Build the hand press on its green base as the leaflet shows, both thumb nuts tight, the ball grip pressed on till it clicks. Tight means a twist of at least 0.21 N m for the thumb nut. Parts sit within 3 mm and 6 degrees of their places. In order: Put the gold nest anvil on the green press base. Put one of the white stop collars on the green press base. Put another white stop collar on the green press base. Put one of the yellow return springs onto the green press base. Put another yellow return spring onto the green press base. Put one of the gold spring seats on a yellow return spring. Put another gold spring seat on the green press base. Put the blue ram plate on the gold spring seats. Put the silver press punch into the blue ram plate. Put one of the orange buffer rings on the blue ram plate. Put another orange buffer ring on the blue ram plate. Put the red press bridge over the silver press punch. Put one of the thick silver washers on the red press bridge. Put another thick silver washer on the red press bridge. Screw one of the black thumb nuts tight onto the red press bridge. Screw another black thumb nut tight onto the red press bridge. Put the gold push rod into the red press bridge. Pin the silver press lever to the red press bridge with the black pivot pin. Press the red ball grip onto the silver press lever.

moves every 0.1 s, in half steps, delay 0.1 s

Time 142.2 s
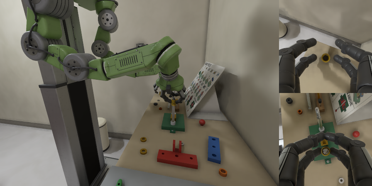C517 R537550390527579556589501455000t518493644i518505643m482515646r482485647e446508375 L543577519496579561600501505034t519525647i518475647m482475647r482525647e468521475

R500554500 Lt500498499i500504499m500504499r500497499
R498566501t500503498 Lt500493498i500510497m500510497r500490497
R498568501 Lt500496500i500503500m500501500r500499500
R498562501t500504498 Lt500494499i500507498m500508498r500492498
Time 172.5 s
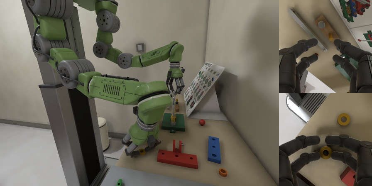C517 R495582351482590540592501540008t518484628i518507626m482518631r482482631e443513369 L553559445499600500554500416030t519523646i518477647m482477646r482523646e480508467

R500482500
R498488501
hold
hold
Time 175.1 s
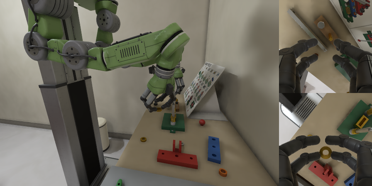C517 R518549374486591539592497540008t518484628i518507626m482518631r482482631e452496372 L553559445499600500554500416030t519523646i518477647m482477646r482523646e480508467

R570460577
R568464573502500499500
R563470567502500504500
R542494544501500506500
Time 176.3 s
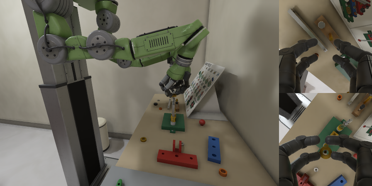C517 R534545392482590540592501540008t518484628i518507626m482518631r482482631e468491376 L553559445500600500554500416030t519523646i518477647m482477646r482523646e480508468

hold
R497498499
hold
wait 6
R497506499
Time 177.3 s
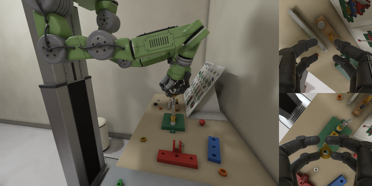C517 R535545392482590540592501540008t518484628i518507626m482518631r482482631e468491375 L553559445499600500554500416030t519523646i518477647m482477646r482523646e480508468

R495514498
R496528500
R496540500
R496540500
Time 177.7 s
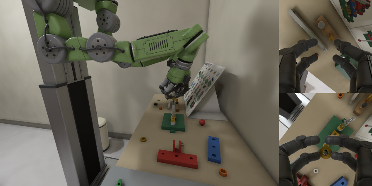C517 R534549392482590540592501540008t518484628i518507626m482518631r482482631e468493375 L553559445500600500554500416030t519523646i518477647m482477646r482523646e480508468

R496534500
R498522501
R498514501
Rm500490495
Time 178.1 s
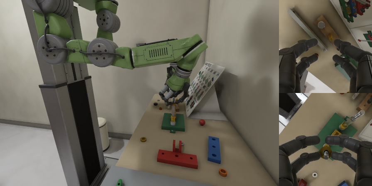C517 R534555392482590540592501540008t518484628i518507626m482518631r482482631e468497375 L553559445500600500554500416030t519523646i518477647m482477646r482523646e480508468

R497502499
hold
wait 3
R496498500
hold
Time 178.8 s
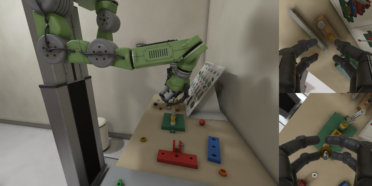C517 R534556392482590540592501540008t518484628i518507626m482518631r482482631e468497375 L553559445499600500554500416030t519523646i518477647m482477646r482523646e480508468

R496498500r500510495
hold
hold
hold
R496502500
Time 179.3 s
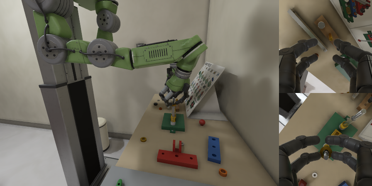C517 R534556392482590540592501540008t518484628i518507626m482518631r482483631e468497375 L553559445499600500554500416030t519523646i518477647m482477646r482523646e479508468

R496506500
R497520499
R498534501
R498548501
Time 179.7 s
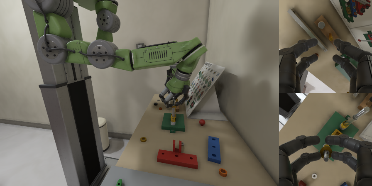C517 R534559392482590540592501540008t518484628i518507626m482518631r482483630e468498375 L553559445500600500554500416030t519523646i518477647m482477646r482523646e479508468

R496552502
R496544502t500503500i500497500m500487495r500512496
R496526502t500504500r500512496
R496510502t500503500i500497500r500512495
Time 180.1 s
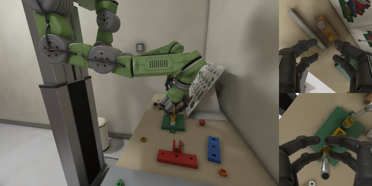C517 R534568392481590540592501540005t518485628i518506626m482518631r482484631e468503375 L553559445499600500554500416030t519523646i518477647m482477646r482523646e480508468

Rm500487494
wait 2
Rt500499501i500502501m500488495r500511495
R496502500t500495502i500509503m500496497r500503497
Rt500490503i500517504m500504499r500495499
Rt500489502i500518503m500507499r500492499
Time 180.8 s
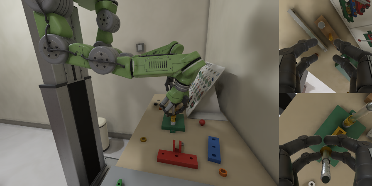C517 R534568392482590540592501540004t518486629i518506627m482518631r482484631e468503375 L553559445499600500554500416030t519523646i518477647m482477646r482523646e480508468

Rm500508500r500491501
Rm500505500
R500498500r500498500
hold
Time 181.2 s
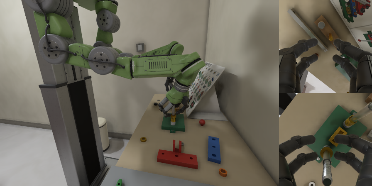C517 R534569392482590540592501540032t518475631i518524630m482525631r482476631e468503375 L553559445499600500554500416030t519523646i518477647m482477646r482523646e480508468

hold
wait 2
R497496499
R501482493
R504456482501500497500
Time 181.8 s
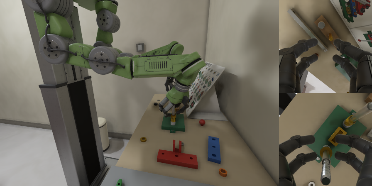C517 R534568392482590540592501540033t518475631i518524630m482525630r482476630e468503375 L553559445499600500554500416030t519523646i518477647m482477646r482523646e480508468

R504424480t500499500i500502500m500501500r500498500
R497398486500500496500
R478396482501500493500r500499500
R448410468501500488500e442476496
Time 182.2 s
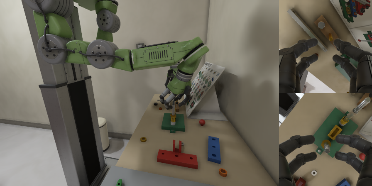C517 R535552388485590540592498539036t518474631i518526630m482526630r482474630e465495374 L553559445499600500554500416030t519523646i518477647m482477646r482523646e480508468

R420442453499498485500e413510497 Le502508499
R403474441496498479500
R401510431496498484500
R412536423496500493500
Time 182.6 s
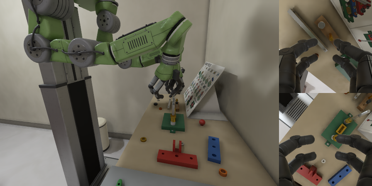C517 R519542378498592539591486539036t518474631i518526630m482526630r482474630e444498375 L553559445500600500554500416030t519523646i518477647m482477646r482523646e480509467

R429566439499500507500
R445590471501498520500
R449606501502498526500
R445608516503500523500
